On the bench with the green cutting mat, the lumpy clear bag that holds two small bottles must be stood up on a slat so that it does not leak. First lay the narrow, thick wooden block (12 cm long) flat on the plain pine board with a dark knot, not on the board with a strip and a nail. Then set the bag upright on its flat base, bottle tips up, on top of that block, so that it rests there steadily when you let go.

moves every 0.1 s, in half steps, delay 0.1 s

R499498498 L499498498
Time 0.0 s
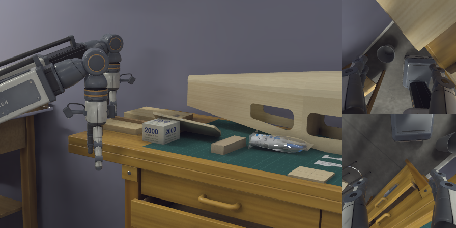C512 R451602604500600500480500598126t500425646i512574647m488574647e428550599 L447602734500600500520500402126t500575645i512426647m488426647e427549722

R499494498 L499492498
R498482501e500484500 L499480498e500484500
R498466501e500468500 L500466500e500468500
R499452498e500454500 L498452501e500456500
R499450498e500454500 L497452500e500454500
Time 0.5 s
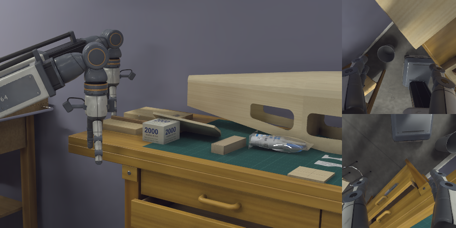C512 R451596604500600500480500598126t500425646i512574647m488574647e428544599 L447596734500600500520500402126t500575645i512426647m488426647e427542722

R499454498e500456500 L499454498e500456500
R498454501e500456500 L499454498e500456500
R498454501e500456500 L499454498e500456500
R499454498e500456500 L497454500e500456500
R499454498e500456500 L500454500e500456500
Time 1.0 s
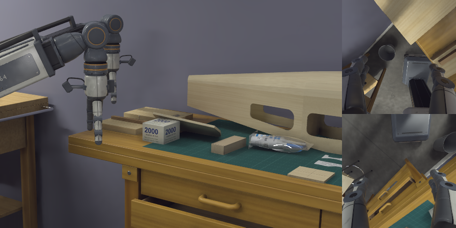C512 R451584604500600500480500598126t500425646i512574647m488574647e428532599 L447584734500600500520500402126t500575645i512426647m488426647e427530722

R499458498e500460500 L500456500e500458500
R498468501e498468501 L499466498e500468500
R499482498e497480500 L497482500e497482500
hold
hold
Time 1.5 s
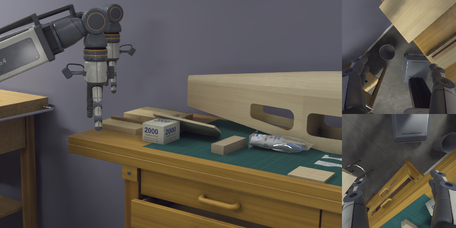C512 R451577603500600500480500598126t500425646i512574647m488574647e428526599 L447578734500600500520500402126t500575645i512426647m488426647e427524722

R498496501
hold
Rt500502500i500498500m500498500
R504498499500504500500t500511500i500489500m500489500
R511498502500510500500t500512500i500488500m500488500
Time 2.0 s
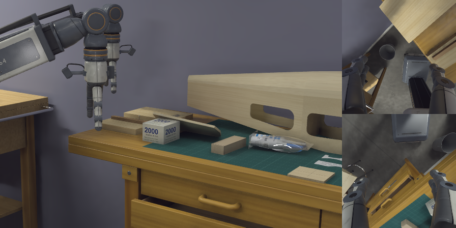C512 R451577604500600500481500598126t500426646i512572647m488572647e428526599 L447578734500600500520500402126t500575645i512426647m488426647e427524722

R521496505500520503500t500510499i500489499m500489499
R529492509501528504500t500508499i500490499m500490499
R537492511501534504500t500506500i500489500m500489500
R541494510502538503500t500506500i500488500m500488500
R544494511502538503500t500506500i500487500m500487500
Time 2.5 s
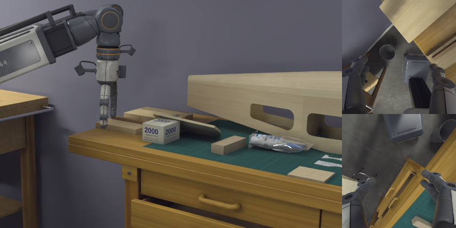C512 R458576606496600500504500600095t500442646i512554647m488554647e436524601 L447578734500600500520500402126t500575645i512426647m488426647e427524722

R545492512502538503500t500507500i500488500m500488500
R546492514502538503500t500508500i500495500m500495500
R546492514502538503500t500509500i500496500m500496500
R546490514503538505500t500509500
R546490514503540505500t500499500
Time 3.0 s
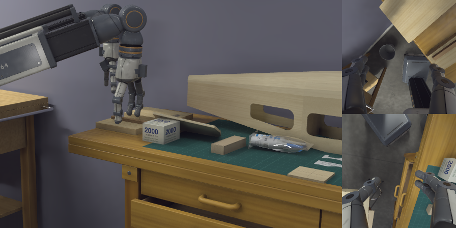C512 R472575610493600505542499591070t500454646i512541647m488541647e453522603 L447578734500600500520500402126t500575645i512426647m488426647e427524722

R546490514505540504500t500506499i500491499m500491499
R548492513505538504500t500504500i500499500m500499500
R548492513505538504500t500510500i500494500m500494500
R549492514505538504500t500501500i500504500m500504500
R548492515507538503500i500503500m500503500
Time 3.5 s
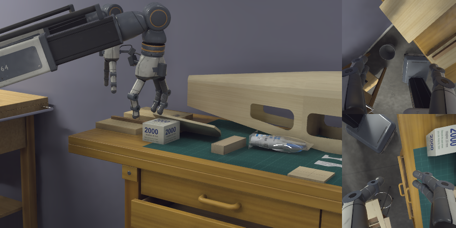C512 R485573614491599512572498570058t500461645i512536646m488536646e467520603 L447578734500600500520500402126t500575645i512426647m488426647e427524722

R549492514506538501500
R552492515506538501500t500499500
R553494516506538501500
R553496516507538500500
R555498515507538500500
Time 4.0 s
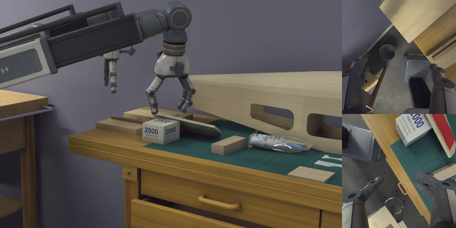C512 R498572618494598518590497544064t500459645i512540646m488540646e476519603 L447578734500600500520500402126t500575645i512426647m488426647e427524722

R555498515507538500500
R553500516507538500500
R549502514507540500500
R549504514506540498500
R546506514508538497500
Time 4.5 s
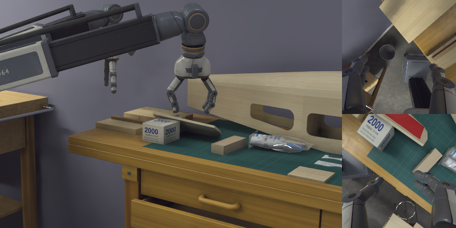C512 R514573623503597526600496505064t500459645i512540646m488540646e488520604 L447578734500600500520500402126t500575645i512426647m488426647e427524722

R545506515508538497500
R544504513508538497500
R542504514505538497500
R541504513505538497500
R538506512507538495500
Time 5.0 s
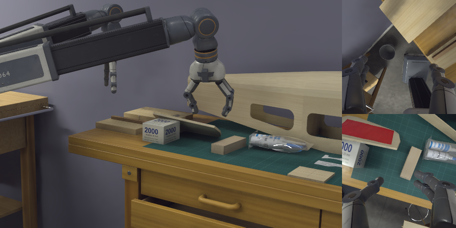C512 R526575627513595528596495473064t500459645i512540646m488540646e493522606 L447578734500600500520500402126t500575645i512426647m488426647e427524722

R535508512507538495500
R532510511505536494500
R530512511504530495500
R523516508502524496500
R516518506503516498500
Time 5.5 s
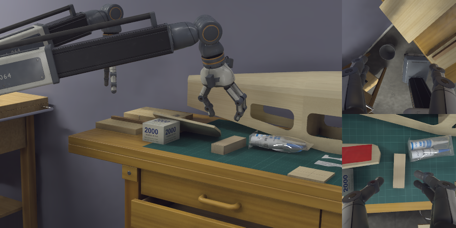C512 R535578630525593527583494445064t500459645i512540646m488540646e496526609 L447578734500600500520500402126t500575645i512426647m488426647e427524722

R508518504503510498500
R503510500
R499502498499502498500
hold
R497498500
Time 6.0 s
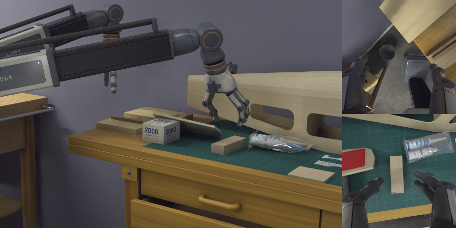C512 R537582631528593526579493439064t500459645i512540646m488540646e496530611 L447578734500600500520500402126t500575645i512426647m488426647e427524722

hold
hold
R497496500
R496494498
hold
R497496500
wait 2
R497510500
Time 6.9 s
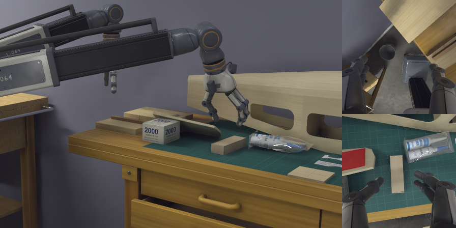C512 R537582631528593526579493439064t500459645i512540646m488540646e496530611 L447578734500600500520500402126t500575645i512426647m488426647e427524722

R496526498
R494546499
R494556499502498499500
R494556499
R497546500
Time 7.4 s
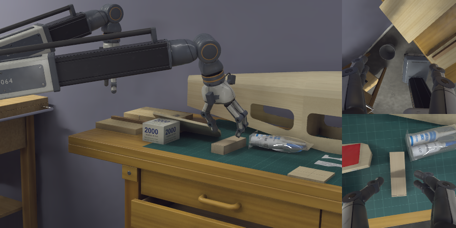C512 R536591631528592526579493439064t500459645i512540646m488540646e495538610 L447578734500600500520500402126t500575645i512426647m488426647e427524722

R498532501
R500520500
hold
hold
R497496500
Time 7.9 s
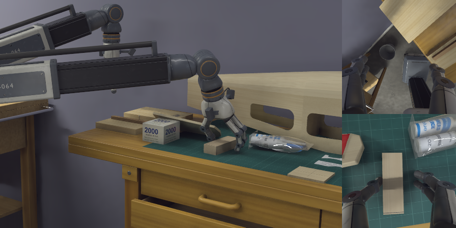C512 R537600631528592526579493440064t500459645i512540646m488540646e495545610 L447578734500600500520500402126t500575645i512426647m488426647e427524722

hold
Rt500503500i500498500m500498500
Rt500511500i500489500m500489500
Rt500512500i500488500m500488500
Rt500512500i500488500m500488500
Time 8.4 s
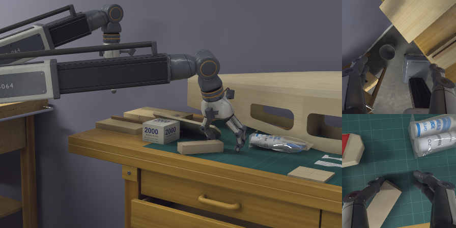C512 R536600631528592526579493440058t500462645i512537646m488537646e495545610 L447578734500600500520500402126t500575645i512426647m488426647e427524722

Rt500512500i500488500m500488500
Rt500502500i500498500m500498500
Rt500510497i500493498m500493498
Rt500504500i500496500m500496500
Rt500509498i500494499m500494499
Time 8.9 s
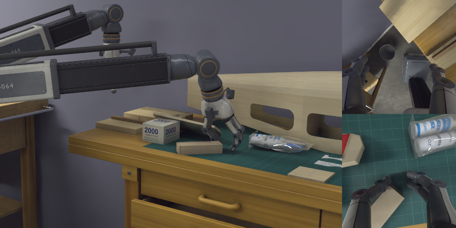C512 R536600631528592526579493440028t500478644i512523646m488523646e495545610 L447578734500600500520500402126t500575645i512426647m488426647e427524722

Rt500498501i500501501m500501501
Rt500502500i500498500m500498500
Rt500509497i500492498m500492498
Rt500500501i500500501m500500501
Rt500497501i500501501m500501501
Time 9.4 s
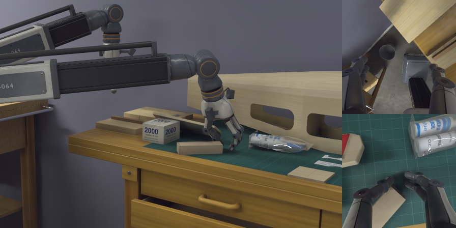C512 R536600631528592526579493440019t500483644i512519646m488518646e495545610 L447578734500600500520500402126t500575645i512426647m488426647e427524722

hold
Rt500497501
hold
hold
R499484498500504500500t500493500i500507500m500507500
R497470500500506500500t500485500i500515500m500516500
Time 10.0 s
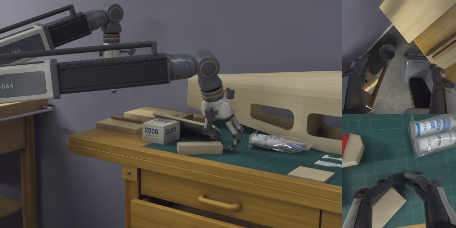C512 R536600631528592526579493440022t500480645i512519647m488519647e495545610 L447578734500600500520500402126t500575645i512426647m488426647e427524722

R489456498500514500500t500480500i500520500m500520500
R479452495500524500500t500485500
R470460492500532500500
R464474491500534500500
R463484489500534500500
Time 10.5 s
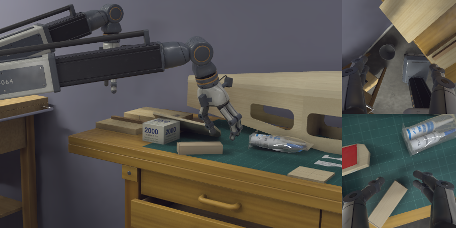C512 R532590630533592520566493425063t500459646i512539647m488539647e487536612 L447578734500600500520500402126t500575645i512426647m488426647e427524722

R463492489500536500500
R460496489500536500500
R459500490500536500500
R460504489500534500500
R460510489500534500500
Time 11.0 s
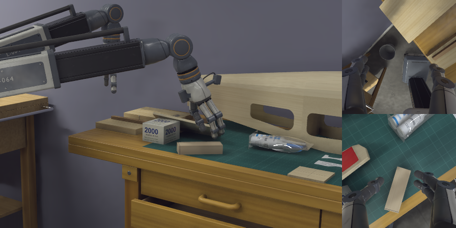C512 R523589627537592510541494409064t500459646i512540647m488540647e476536615 L447578734500600500520500402126t500575645i512426647m488426647e427524722

R464516491500532500500
R470522492498528501500
R478532493498522501500
R485538496500516500500
R492532499500510500500
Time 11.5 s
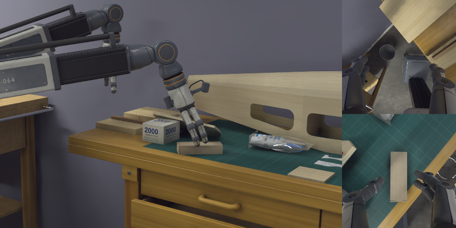C512 R515596624538592499514493401064t500459646i512540647m488540647e467543618 L447578734500600500520500402126t500575645i512426647m488426647e427524722

R494522499
R497508500
R499500498
hold
hold
Rt500509500i500492500m500492500
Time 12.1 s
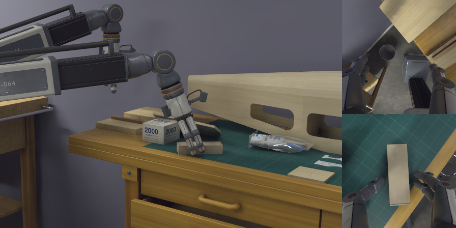C512 R514600624538592498511493401064t500459645i512540647m488540647e467546618 L447577734500600500520500402126t500575645i512426647m488426647e427524722

Rt500512500i500488500m500488500
Rt500512500i500488500m500488500
Rt500512500i500488500m500488500 L499496498
Rt500504499i500497499m500496499
Rt500514496i500489497m500488497
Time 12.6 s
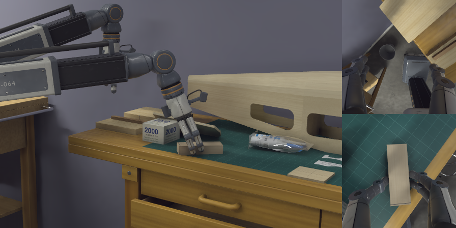C512 R514600624538592498511493401038t500472646i512527647m488528647e467546618 L447577734500600500520500402126t500575645i512426647m488426647e427524722

Rt500522492i500483495m500482495
Rt500519494i500485496m500486496
Rt500517495
Rm500487497
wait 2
R498486501
R496472505502498499500
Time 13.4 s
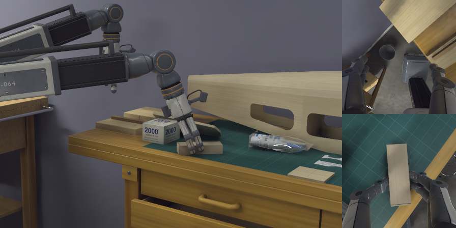C512 R514600624538592498511493401034t500474645i512526646m488526646e467546618 L447577734500600500520500402126t500575645i512426647m488426647e427524722

R492454513502494499500
R484440523500490500500
R477432543500484500500
R472430561500478500500
R468436579500474500500
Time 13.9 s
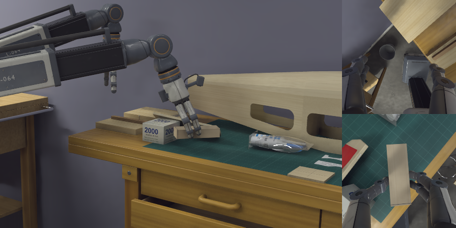C512 R511588630539592501518494402034t500474645i512526646m488526646e464536621 L447577734500600500520500402126t500575645i512426647m488426647e427524722

R467444589500472500500
R469458598500472500500
R471470601501470502500
R472482606501470502500
R472490606500472500500
